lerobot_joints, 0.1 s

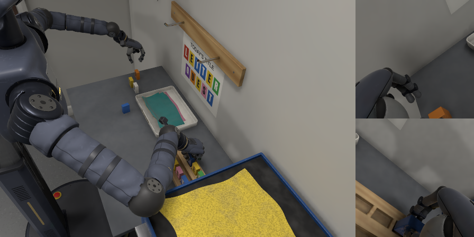R joints 57 49 -89 104 24 -59 73, 536 -205 82, 0 -4 -100, 100 3 0, 13, tips 16 32 124, 23 61 125, 7 60 125, -11 42 56, -22 42 51. L joints 17 71 -33 92 56 -41 24, 522 475 121, 0 0 -100, -100 -5 0, 32, tips 15 -23 124, 24 -71 125, 6 -71 126, -10 -40 66, -21 -39 59. Torso joints 744. Base. Camera 179 -794 1011, 30 63 -72, 92 -40 4
{"right_j1.pos": 57.1, "right_j2.pos": 48.5, "right_j3.pos": -89.1, "right_j4.pos": 103.7, "right_j5.pos": 24.4, "right_j6.pos": -58.7, "right_j7.pos": 73.3, "right_grip.pos": 14, "right_thumb_x.pos": 15.8, "right_thumb_y.pos": 32.5, "right_thumb_z.pos": 124.4, "right_index_x.pos": 23.5, "right_index_y.pos": 60.7, "right_index_z.pos": 125.4, "right_middle_x.pos": 6.8, "right_middle_y.pos": 60.4, "right_middle_z.pos": 125.1, "right_ring_x.pos": -10.6, "right_ring_y.pos": 42.4, "right_ring_z.pos": 56.3, "right_little_x.pos": -21.9, "right_little_y.pos": 41.5, "right_little_z.pos": 51.3, "left_j1.pos": 16.7, "left_j2.pos": 70.9, "left_j3.pos": -33.0, "left_j4.pos": 92.4, "left_j5.pos": 56.1, "left_j6.pos": -41.1, "left_j7.pos": 24.0, "left_grip.pos": 34, "left_thumb_x.pos": 15.0, "left_thumb_y.pos": -23.3, "left_thumb_z.pos": 124.4, "left_index_x.pos": 23.8, "left_index_y.pos": -70.7, "left_index_z.pos": 125.5, "left_middle_x.pos": 6.4, "left_middle_y.pos": -70.7, "left_middle_z.pos": 125.6, "left_ring_x.pos": -9.7, "left_ring_y.pos": -39.9, "left_ring_z.pos": 65.7, "left_little_x.pos": -21.0, "left_little_y.pos": -39.0, "left_little_z.pos": 59.4, "t1.pos": 744.2, "forward.pos": 0.0, "left.pos": 0.0, "turn_left.pos": 0.0}

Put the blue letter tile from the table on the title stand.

{"right_j1.pos": 56.7, "right_j2.pos": 48.2, "right_j3.pos": -89.1, "right_j4.pos": 103.1, "right_j5.pos": 23.9, "right_j6.pos": -58.3, "right_j7.pos": 73.5, "right_grip.pos": 0, "right_thumb_x.pos": 18.0, "right_thumb_y.pos": 47.4, "right_thumb_z.pos": 119.5, "right_index_x.pos": 22.8, "right_index_y.pos": 53.2, "right_index_z.pos": 123.4, "right_middle_x.pos": 5.7, "right_middle_y.pos": 52.9, "right_middle_z.pos": 121.6, "right_ring_x.pos": -10.8, "right_ring_y.pos": 42.7, "right_ring_z.pos": 55.9, "right_little_x.pos": -21.1, "right_little_y.pos": 40.7, "right_little_z.pos": 52.1, "left_j1.pos": 16.7, "left_j2.pos": 70.9, "left_j3.pos": -33.0, "left_j4.pos": 92.4, "left_j5.pos": 56.1, "left_j6.pos": -41.1, "left_j7.pos": 24.0, "left_grip.pos": 33, "left_thumb_x.pos": 15.1, "left_thumb_y.pos": -23.3, "left_thumb_z.pos": 124.4, "left_index_x.pos": 23.8, "left_index_y.pos": -70.5, "left_index_z.pos": 125.1, "left_middle_x.pos": 6.4, "left_middle_y.pos": -70.8, "left_middle_z.pos": 125.6, "left_ring_x.pos": -9.8, "left_ring_y.pos": -40.0, "left_ring_z.pos": 65.4, "left_little_x.pos": -20.8, "left_little_y.pos": -39.0, "left_little_z.pos": 59.5, "t1.pos": 744.2, "forward.pos": 0.1, "left.pos": 0.0, "turn_left.pos": 0.0}
